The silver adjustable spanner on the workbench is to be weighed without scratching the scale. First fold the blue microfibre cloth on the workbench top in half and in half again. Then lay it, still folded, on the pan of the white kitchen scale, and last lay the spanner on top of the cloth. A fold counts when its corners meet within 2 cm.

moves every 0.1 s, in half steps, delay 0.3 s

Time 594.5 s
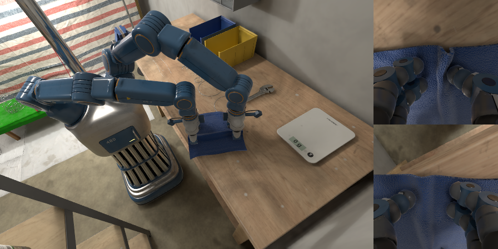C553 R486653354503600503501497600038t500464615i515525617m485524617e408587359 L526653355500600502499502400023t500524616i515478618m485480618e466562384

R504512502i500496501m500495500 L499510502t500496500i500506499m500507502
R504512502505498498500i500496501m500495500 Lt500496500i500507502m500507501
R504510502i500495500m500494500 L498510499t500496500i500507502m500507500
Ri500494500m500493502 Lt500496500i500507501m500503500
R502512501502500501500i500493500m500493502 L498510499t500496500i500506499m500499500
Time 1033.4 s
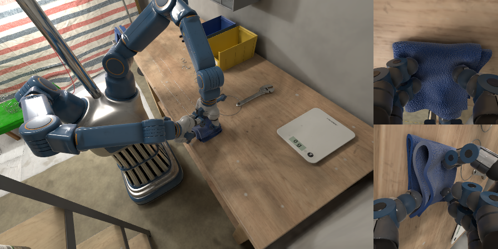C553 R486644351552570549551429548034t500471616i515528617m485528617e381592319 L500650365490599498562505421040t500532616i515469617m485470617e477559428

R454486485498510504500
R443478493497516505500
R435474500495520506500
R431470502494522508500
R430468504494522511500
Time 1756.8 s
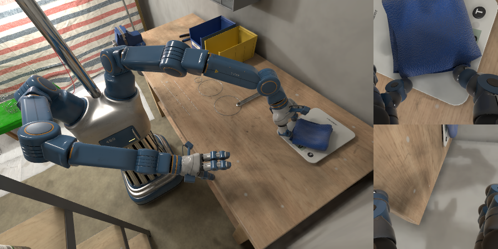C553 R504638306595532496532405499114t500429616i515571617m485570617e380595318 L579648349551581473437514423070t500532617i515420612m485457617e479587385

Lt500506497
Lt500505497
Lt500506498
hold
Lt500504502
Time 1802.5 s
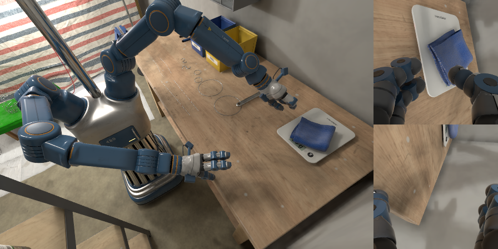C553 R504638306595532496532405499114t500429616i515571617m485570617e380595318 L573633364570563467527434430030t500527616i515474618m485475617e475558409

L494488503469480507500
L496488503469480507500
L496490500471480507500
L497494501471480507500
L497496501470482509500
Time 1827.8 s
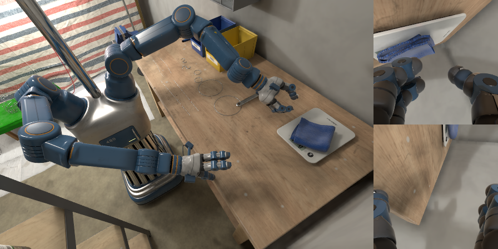C553 R504638306595532496532405499114t500429616i515571617m485570617e380595318 L577634366580544459557469576030t500527616i515475618m485474618e487587446

L504516500472484510500
L504528500480488508500
L504536500486492504500
L500536500
L499528502
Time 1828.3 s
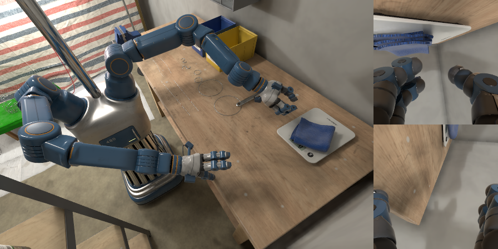C553 R504638306595532496532405499114t500429616i515571617m485570617e380595318 L579637366582542460546496589030t500527616i515475618m485474618e488598448

hold
L500502500
hold
L498500499
hold
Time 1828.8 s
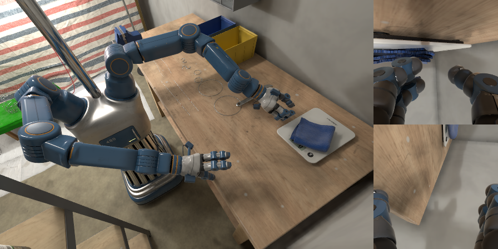C553 R504638306595532496532405499114t500429616i515571617m485570617e380595318 L579644366582541460544500590030t500527616i515475618m485474618e489603448

hold
L503500504500506500500
L508500506500516500500
L515500510500524500500
L518502509500528500500
L518504509500532500500
L521502511500534500500
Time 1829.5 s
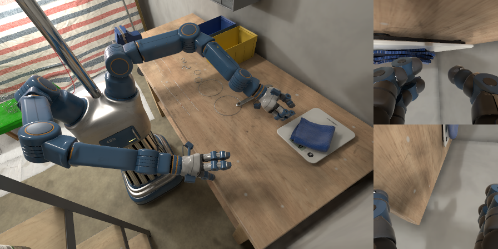C553 R504638306595532496532405499114t500429616i515571617m485570617e380595318 L580644367579541454551500586030t500527616i515475618m485474618e488601448

L522496514500532500500
L519492512500530500500
L511496508500524500500
L508500506500516500500
L503502504499508502500
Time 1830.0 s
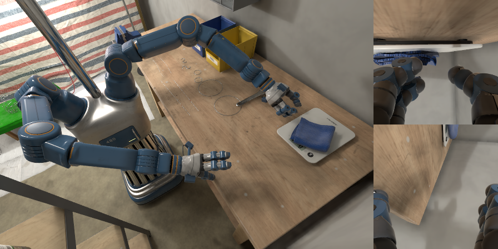C553 R504638306595532496532405499114t500429616i515571617m485570617e380595318 L586644370562541433574500568030t500527616i515475618m485474618e489592438

L500500500
L500500500500500500500
hold
L499498502
L499480502
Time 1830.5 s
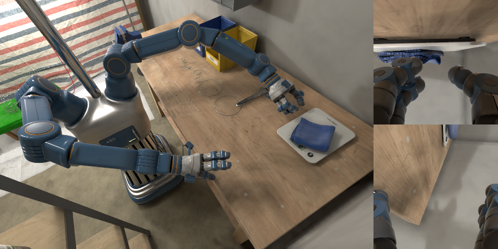C553 R504638306595532496532405499114t500429616i515571617m485570617e380595318 L588644371554541427580500560030t500527616i515475618m485474618e490593435

L499460502503500499500
L494452499511504492500
L486456497519506485500
L483470498525508484500
L483484498527510483500
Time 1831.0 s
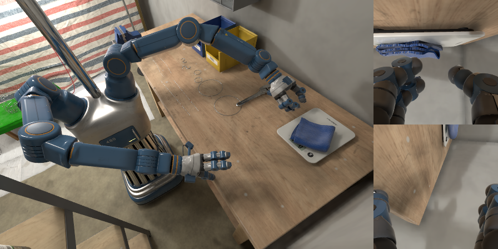C553 R504638306595532496532405499114t500429616i515571617m485570617e380595318 L587638371555542428581496559030t500527616i515475618m485474618e489588435

L482492495528510481500
L481494497528508481500
L480494499528508481500
L483494498528508481500e488464489
L483494498528508481500e488464485
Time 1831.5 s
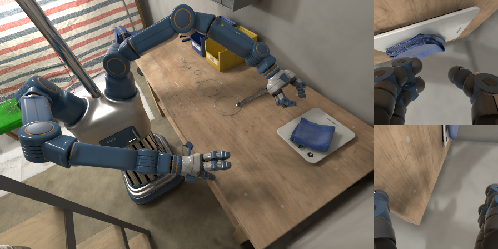C553 R504638306595532496532405499114t500429616i515571617m485570617e380595318 L582633370557550435582468548030t500527616i515475618m485474618e486576435

L481494497528508481500e486466488
L481494497528508481500e487470491
L481492497528510481500e488472489
L481494497528510481500e487474491
L481496497528508481500
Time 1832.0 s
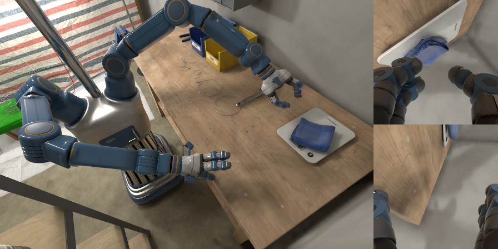C553 R504638306595532496532405499114t500429616i515571617m485570617e380595318 L578631369562555444577443529030t500527616i515475618m485474618e482567432

L481494497528508481500
L483494498528508481500
L483494498526508480500
L483496498528508481500e490484493
L488496498529510484500e490484485
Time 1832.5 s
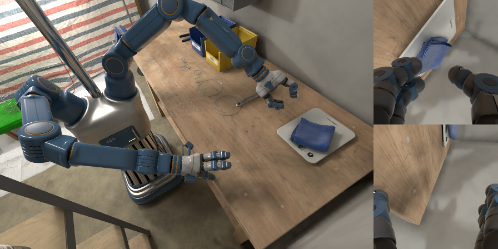C553 R504638306595532496532405499114t500429616i515571617m485570617e380595318 L573630368568557453566425505030t500527616i515475618m485474618e479561430

L492496498529510484500e490484477
L497500496528512485500
L502500496530512486500
L506502497529512488500
L510502498531512489500
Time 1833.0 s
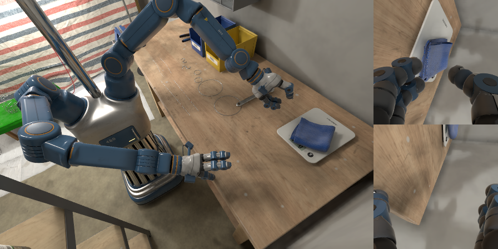C553 R504638306595532496532405499114t500429616i515571617m485570617e380595318 L570630367573556462552418478030t500527616i515475618m485474618e477557425

L516504499531514492500
L522504498531514492500
L524506497531514493500
L526506498531514493500
L526506498531514493500
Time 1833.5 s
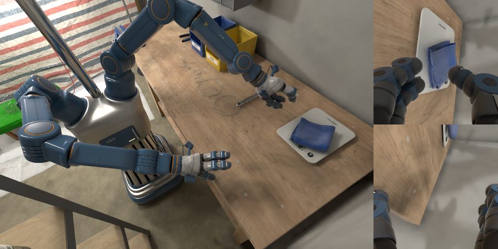C553 R504638306595532496532405499114t500429616i515571617m485570617e380595318 L574631367574559469539424449030t500527616i515475618m485474618e475556412

L526506498531514493500
L526506498531514493500
L526506498531514492500
L526506498531514492500
L525506500532514494500
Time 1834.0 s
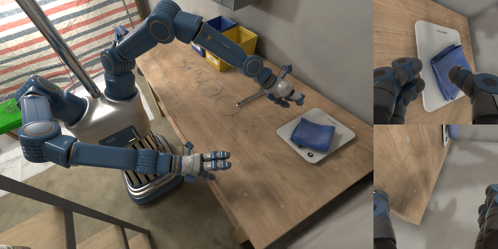C553 R504638306595532496532405499114t500429616i515571617m485570617e380595318 L581632366574563477526441424030t500527616i515475618m485474618e474563396

L525506500532514494500
L524506497531514493500
L524506497528514494500
L522506500526512493500e508546480
L518504500521508495500
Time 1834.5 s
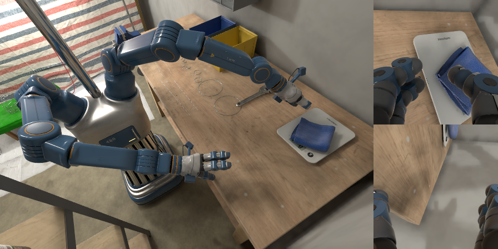C553 R504638306595532496532405499114t500429616i515571617m485570617e380595318 L588634365575564485511465407030t500527616i515475618m485474618e475574387

L511502497514506496500
L504500500
L501498503503502499500
L500498500
hold
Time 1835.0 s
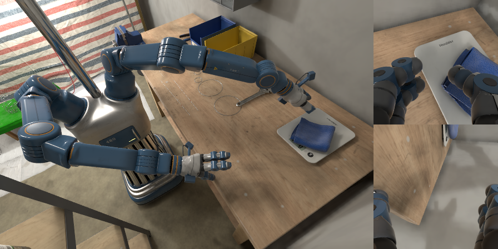C553 R504638306595532496532405499114t500429616i515571617m485570617e380595318 L592635364577563490503481402030t500527616i515475618m485474618e477583384

Lt500508500i500494500m500506500
Lt500511501
Lt500511501
Lt500512501i500493500m500505500
Lt500511500i500493500
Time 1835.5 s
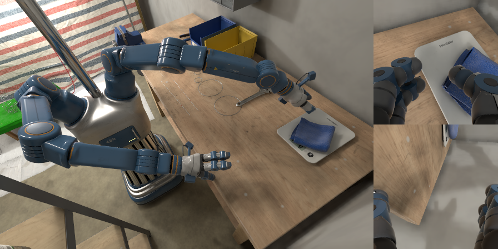C553 R504638306595532496532405499114t500429616i515571617m485570617e380595318 L592635364577563490503481402034t500532616i515472618m485477618e477583384

Lt500511499i500493500
Lt500509499i500493500
Li500494500
hold
hold
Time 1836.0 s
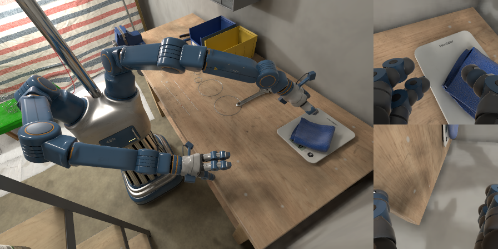C553 R504638306595532496532405499114t500429616i515571617m485570617e380595318 L592635364577563490503481402051t500547617i515463618m485482618e477583384

hold
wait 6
L501508498
L503516495
L504522493
L504522493497498501500
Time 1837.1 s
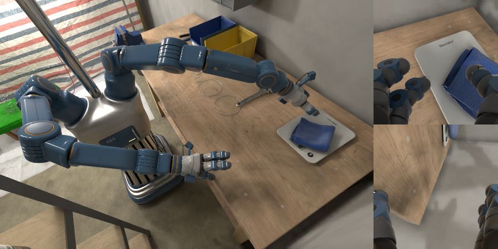C553 R504638306595532496532405499114t500429616i515571617m485570617e380595318 L592635364577563490503481402056t500550616i515459618m485482618e477583384

L504524493
L505522491
L503522490
L502518492
L502510496
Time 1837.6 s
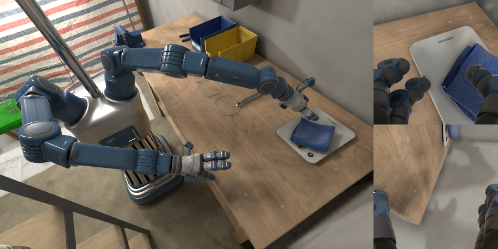C553 R504638306595532496532405499114t500429616i515571617m485570617e380595318 L594642362576564490504480402056t500550616i515459618m485482618e479590383

hold
hold
hold
L498502499
L499506497
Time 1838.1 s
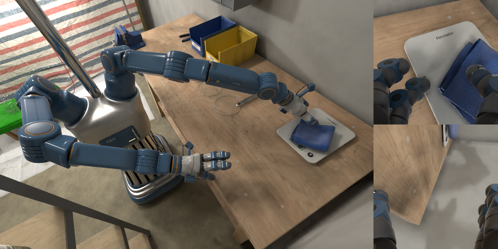C553 R504638306595532496532405499114t500429616i515571617m485570617e380595318 L594645361576564490504480402056t500550616i515459618m485482618e479594384

L498508495
L498506495
L499502493
L499500493
L498498495498500499500
L498498495494502499500
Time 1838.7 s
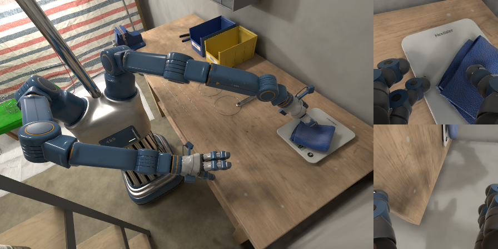C553 R504638306595532496532405499114t500429616i515571617m485570617e380595318 L594647359576564490504480402056t500550616i515459618m485482618e479595383

L499496497487500500500
L499496502480500499500
L500496500476500499500
L500494500473500499500
L500494500473500499500
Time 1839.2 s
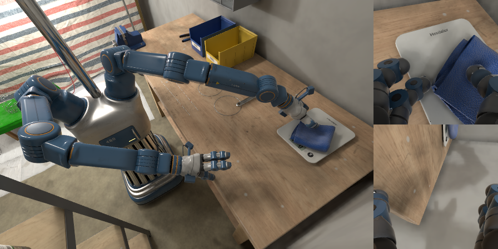C553 R504638306595532496532405499114t500429616i515571617m485570617e380595318 L594646358577562486503473404056t500550616i515459618m485482618e479592384

L498494499476500499500
L498494499482500500500
L498494499487502500500
hold
hold
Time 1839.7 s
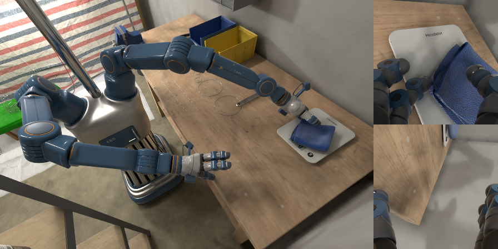C553 R504638306595532496532405499114t500429616i515571617m485570617e380595318 L594645358578557472503452412056t500550616i515459618m485482618e483586394

hold
hold
L500496500
L499494497
L497492494
L497492494
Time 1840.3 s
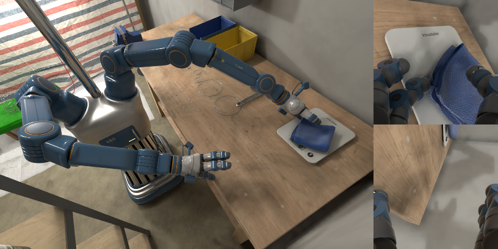C553 R504638306595532496532405499114t500429616i515571617m485570617e380595318 L594645357577555469502448414056t500550616i515459618m485482618e483585396

L498492495
L498492495
L498492495
L499492497500498500500
L497494496
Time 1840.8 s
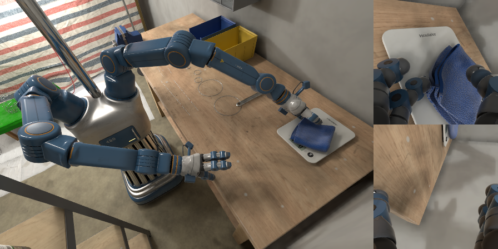C553 R504638306595532496532405499114t500429616i515571617m485570617e380595318 L593643356577555469502448414056t500550616i515459618m485482618e483584394

L498494495
L499494497
hold
hold
hold
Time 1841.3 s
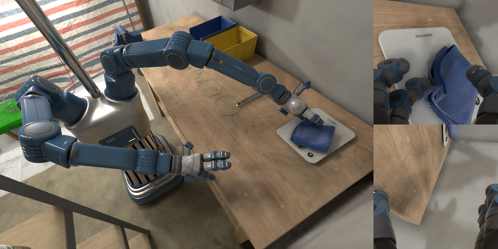C553 R504638306595532496532405499114t500429616i515571617m485570617e380595318 L593641354577555469503448414056t500550616i515459618m485482618e482584392

L500502500
L500504500502500501500
L500506500504500500500
L498504499507502499500
L498504499
L498504499504500500500
